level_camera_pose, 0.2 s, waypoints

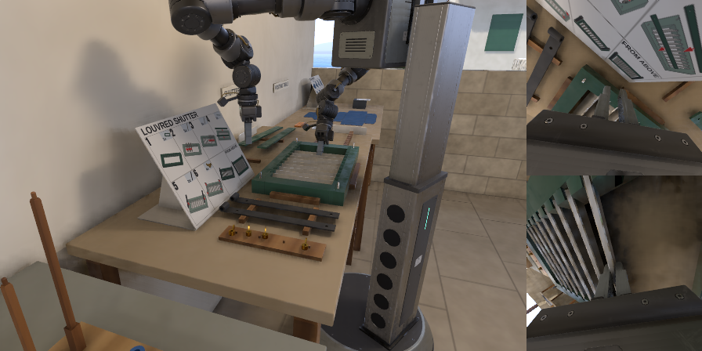R 231 416 1275, -20 82 -54, 28 58 77, 7. L -52 287 1068, 0 100 0, -14 0 99, 15. Base. Camera 446, 0 37 93, 100 0 0
R558604569480582446528558577007 L487572517500600500486500599015 B500500500

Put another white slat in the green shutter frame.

R558604569480582446528557577022
